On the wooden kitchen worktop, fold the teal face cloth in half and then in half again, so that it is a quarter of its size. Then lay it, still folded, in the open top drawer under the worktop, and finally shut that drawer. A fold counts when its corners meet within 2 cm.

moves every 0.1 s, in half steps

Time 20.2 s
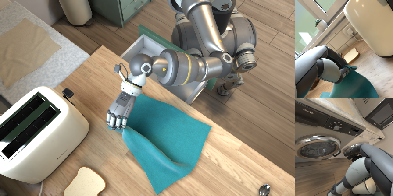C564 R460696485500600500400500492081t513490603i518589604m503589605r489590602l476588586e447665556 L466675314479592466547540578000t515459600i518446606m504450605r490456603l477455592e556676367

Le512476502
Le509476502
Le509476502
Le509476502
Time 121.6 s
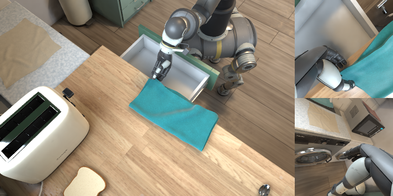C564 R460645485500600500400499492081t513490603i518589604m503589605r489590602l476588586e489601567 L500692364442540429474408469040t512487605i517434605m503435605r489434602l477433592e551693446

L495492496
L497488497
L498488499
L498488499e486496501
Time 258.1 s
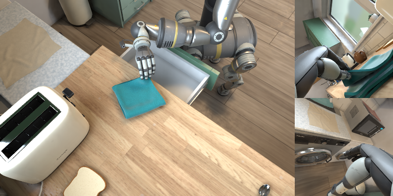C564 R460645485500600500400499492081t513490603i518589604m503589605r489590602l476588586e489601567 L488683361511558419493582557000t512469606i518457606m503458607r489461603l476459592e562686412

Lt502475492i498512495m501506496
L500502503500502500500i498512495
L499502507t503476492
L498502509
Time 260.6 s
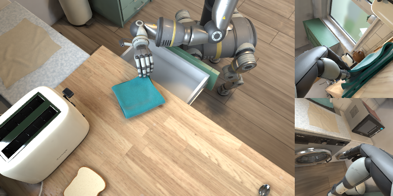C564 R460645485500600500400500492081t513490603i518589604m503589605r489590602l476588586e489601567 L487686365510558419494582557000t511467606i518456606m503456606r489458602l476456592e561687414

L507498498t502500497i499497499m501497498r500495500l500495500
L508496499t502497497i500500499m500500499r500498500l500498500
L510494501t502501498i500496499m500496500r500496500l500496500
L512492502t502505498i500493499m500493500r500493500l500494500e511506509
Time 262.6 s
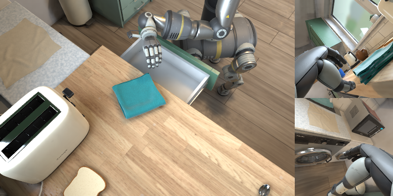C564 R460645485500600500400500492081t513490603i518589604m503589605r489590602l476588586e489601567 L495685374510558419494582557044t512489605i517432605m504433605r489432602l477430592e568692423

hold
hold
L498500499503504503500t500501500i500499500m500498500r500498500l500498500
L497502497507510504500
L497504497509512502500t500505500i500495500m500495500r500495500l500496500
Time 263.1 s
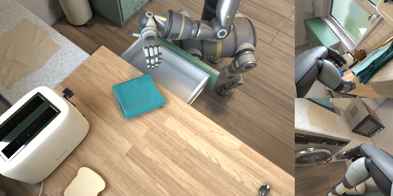C564 R460645485500600500400500492081t513490603i518589604m503589605r489590602l476588586e489601567 L494685374506560420495580560046t512490605i517432605m504431605r489431602l477429592e569692423

L497504497508512499500t500501500i500498500m500499500r500499500l500499500
L495504496508512499500t500504500i500496500m500496500r500496500l500497500
L495506496510512501500t500502500i500499500m500499500r500498500l500499500
L495506496510512501500t500505500i500495500m500495500r500495500l500496499
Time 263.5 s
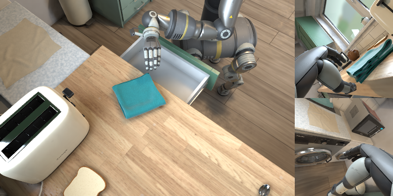C564 R460645485500600500400500492081t513490603i518589604m503589605r489590602l476588586e489601567 L493686374499565424500576565053t512493605i518428606m503428605r489427602l477425592e572692422

L495506496510512501500t500502500i500499500m500499500r500499500l500499500
L497506495511514499500t500504500i500496500m500496500r500496500l500497499
L497506495511514499500t500502500i500498500m500498500r500498500
L495504493511514499500t500505500i500495500m500495500r500495500l499496498
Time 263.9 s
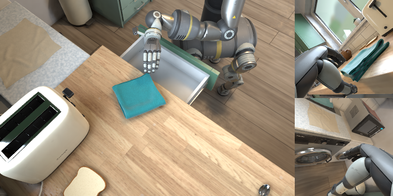C564 R460645485500600500400500492081t513490603i518589604m503589605r489590602l476588586e489601567 L492688373492571430507570571060t512497605i518424606m503424605r489423602l477422591e575692421

L494506495511514499500t500502500i500498500m500498500r500498500l500498499
L492508494511516499500t500505500i500496500m500495500r500496500l500496498
L494510492513518497500t500502500i500498500m500498500r500498500l499497499
L495510491513518497500t500505500i500495500m500495500r500495500l499494497
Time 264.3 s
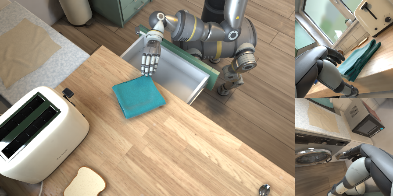C564 R460645485500600500400500492081t513490603i518589604m503589605r489590602l476588586e489601567 L491689372487576437515565575068t512501605i518420606m503420605r489420603l478422590e578691418

L495510491511516496500t501502500i500498500m500498500r500498500l499496498
L495514491510514498500t501505500i500495500m500495500r500495500l500495497
L495516491507510498500t500506499i500495499m500494500r500494500l499494497
L496518492504508498500t500505499i500495499l499494497e510492488
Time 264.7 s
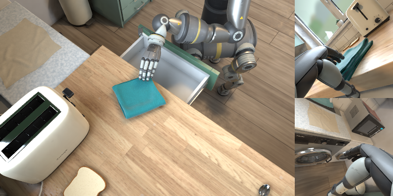C564 R460645485500600500400499492081t513490603i518589604m503589605r489590602l476588586e489601567 L489693370481581445525558577080t513507604i518414605m503414606r489414603l477417589e581690416

L497520495e509494489
L497524497500504500500
L496522499l500498499
L497514500
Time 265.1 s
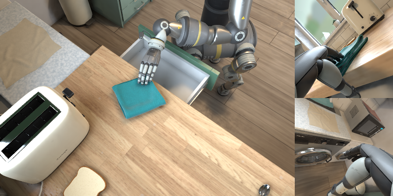C564 R460645485500600500400500492081t513490603i518589604m503589605r489590602l476588586e489601567 L488697369480582446528558577080t513510603i518411604m503412605r489411603l477414587e583689414

hold
L500502500
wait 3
L500500503i500501500
L502500507
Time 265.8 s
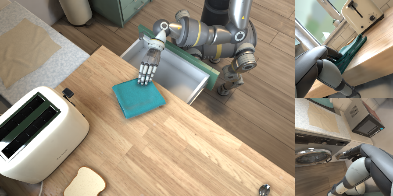C564 R460645485500600500400499492081t513490603i518589604m503589605r489590602l476588586e489601567 L488698369480582446528558577080t513510603i518411604m503411605r489411603l477413586e583689415

L504500508
L505500509
L505500509
L504502511
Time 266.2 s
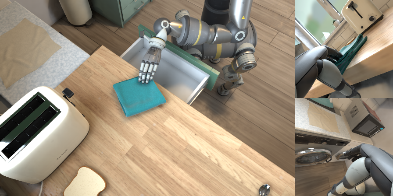C564 R460645485500600500400499492081t513490603i518589604m503589605r489590602l476588586e489601567 L489698371480582446528558577080t513510603i518411604m503411605r489411603l477413586e584689416

L504502511
L505502509
L505500509
L505500509
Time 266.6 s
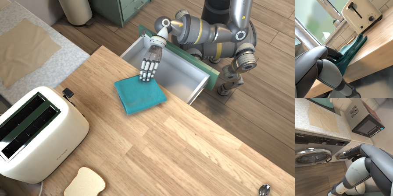C564 R460645485500600500400499492081t513490603i518589604m503589605r489590602l476588586e489601567 L490698373480582446528558577080t513510603i518411604m503411605r489411603l477413586e585690417

L505500509
L505500509i500502500
L505502509i500503501
L505502509i500504501
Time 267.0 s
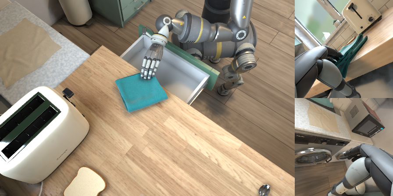C564 R460645485500600500400499492081t513490603i518589604m503589605r489590602l476588586e489601567 L491698376480582446528558577080t513510603i518412604m503411605r489411603l477413586e586690418

L505500509i500505502
L505500507i500506502
Li500506502
Li500506501
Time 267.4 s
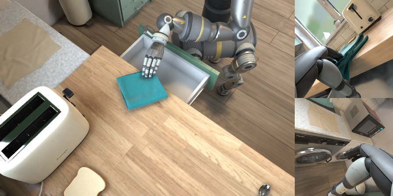C564 R460645485500600500400499492081t513490603i518589604m503589605r489590602l476588586e489601567 L492698377480582446528558577080t513510603i518416606m503411605r489411603l477413586e587690419

hold
hold
hold
L500496503499500502500r500499500
L500490503496502502500t500501500
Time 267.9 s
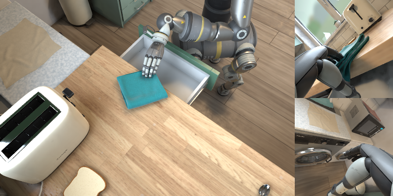C564 R460645485500600500400500492081t513490603i518589604m503589605r489590602l476588586e489601567 L492697377479581445528559576080t513510603i518418606m503411605r489410602l477413586e587691419

L500490503492502504500i500504501m500499500l500499500
L499490502489502504500
L500494503489502504500
L502496501489502504500i500495499
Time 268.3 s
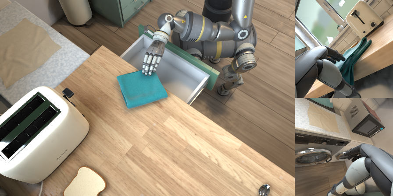C564 R460645485500600500400500492081t513490603i518589604m503589605r489590602l476588586e489601567 L492695377476576440527565571080t513511603i518421606m503411605r489410602l477413586e588690419

L501502498488502505500i500491498
L501504496488502505500i500491498e509496492
L501506493486502504500e509494489
L501504490488502505500
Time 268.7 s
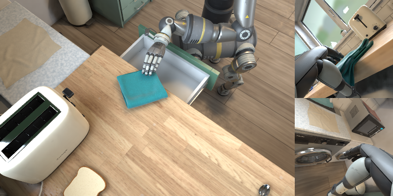C564 R460645485499600500400499492081t513490603i518589604m503589605r489590602l476588586e489601567 L492696376473569433526572564080t513511603i518411604m503411605r489410602l477413586e590690418

L499504489489502504500
L498504490489504504500
L496506489492504504500
L497506487492502504500
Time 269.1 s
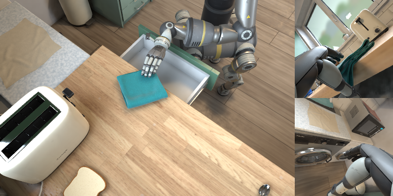C564 R460645485500600500400500492081t513490603i518589604m503589605r489590602l476588586e489601567 L492697374469564429525577558080t513511603i518411604m503411605r489410602l477413586e591689416

L497504485492502504500
L494504485495502503500
L494502485495502503500
L496502486
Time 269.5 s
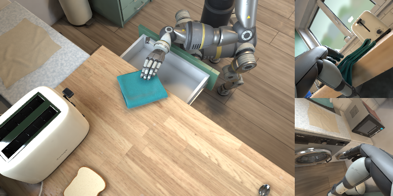C564 R460645485500600500400500492081t513490603i518589604m503589605r489590602l476588586e489601567 L491697370467559427524581554080t513511603i518411604m503411605r489410602l477413586e591688415

hold
L500500497
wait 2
L502498501497500500500t500497501i500503501m500503500r501503500l500501500
L503494503496500502500t500495502m500501500r501506500l500503502
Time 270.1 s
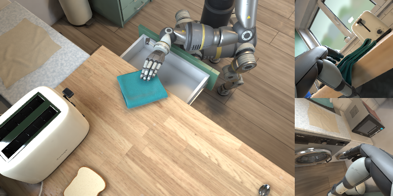C564 R460645485500600500400499492081t513490603i518589604m503589605r489590602l476588586e489601567 L491697370467559426524581554080t513510603i518411604m503411605r489410603l477414587e591688414

L506494502t500499500i500501500r500501500l499501501
L504494501t500498501i500502501m500503500r500502500l499502501
L504494501t500495500i500505500m500505500r500504500l500502501
L502492501t500493501i500506501m500506500l500504502
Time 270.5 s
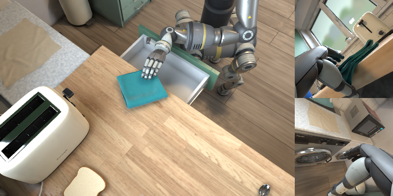C564 R460645485500600500400499492081t513490603i518589604m503589605r489590602l476588586e489601567 L492696370466558426523582553078t513506604i518415605m503415605r490415603l477418589e592688414

L502492501t500494500i500505500m500505500l500503501
L502492504t500496500i500504500m500505500r500504500l500504502
L502494504t500496500m500505500
L502496504t500495500i500504500m500505500r500505500l500504501
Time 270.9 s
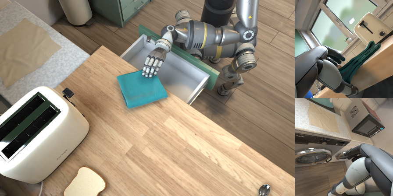C564 R460645485500600500400499492081t513490603i518589604m503589605r489590602l476588586e489601567 L492694371466558426524582553065t513499605i517422606m504421605r490420603l477422591e592688415

L502494504t500495500i500504500m500505500l500505501
Lt500496500i500504500m500505500r500504500l500505501
L502494501t500496500i500504500m500505500r500504500
Lt500496500i500504500m500504500r500504500l500501500
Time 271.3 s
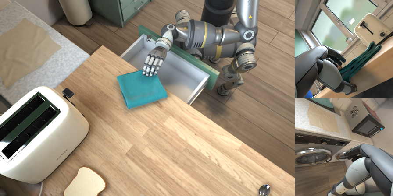C564 R460645485500600500400499492081t513490603i518589604m503589605r489590602l476588586e489601567 L492693371466558426523582553055t513494605i517426606m504427605r490425603l477428592e593688415

L501496498t499500500i500499500m500501500r500504500l500501500
L500496497t500495500i500502500m500502500r500507500l500503500
Lt500499500i500501500m500501500r500501500l500499500
Lt500498500i500501500r500502500l500501500
